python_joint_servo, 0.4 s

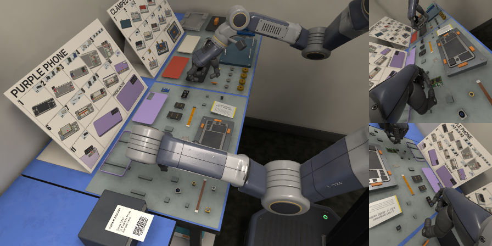R joints 57 44 -66 91 53 -71 -18, 531 -227 68, -1 0 -100, 84 55 0, 26, tips 16 18 106, 17 75 107, 6 44 75, -10 40 66, -21 39 60. L joints -2 38 11 67 30 -97 -77, 547 127 32, 0 0 -100, -24 97 0, 4, tips 17 -33 106, 18 -59 108, 6 -45 64, -10 -41 58, -22 -41 52. Torso joints 580. Base. Camera 346 537 636, 23 -67 -71, -95 -30 -3
right.servo_j([1.003, 0.765, -1.159, 1.583, 0.917, -1.245, -0.309])
right.gripper.move(0.026)
right.move_thumb(0.016, 0.018, 0.106)
right.move_index(0.017, 0.075, 0.107)
right.move_middle(0.006, 0.044, 0.075)
right.move_ring(-0.010, 0.040, 0.066)
right.move_little(-0.021, 0.039, 0.060)
left.servo_j([-0.042, 0.656, 0.189, 1.169, 0.529, -1.697, -1.340])
left.gripper.move(0.004)
left.move_thumb(0.017, -0.033, 0.106)
left.move_index(0.018, -0.059, 0.108)
left.move_middle(0.006, -0.045, 0.064)
left.move_ring(-0.010, -0.041, 0.058)
left.move_little(-0.022, -0.041, 0.052)
torso.move(0.580)
base.move(0.000, 0.000, 0.000)

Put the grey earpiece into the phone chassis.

right.move_thumb(0.016, 0.018, 0.107)
right.move_index(0.017, 0.076, 0.107)
right.move_ring(-0.011, 0.040, 0.066)
right.move_little(-0.021, 0.039, 0.059)
left.servo_j([-0.167, 0.516, 0.202, 1.416, 0.469, -1.607, -1.025])
left.gripper.move(0.000)
left.move_thumb(0.017, -0.036, 0.105)
left.move_index(0.018, -0.056, 0.107)
left.move_little(-0.021, -0.040, 0.052)
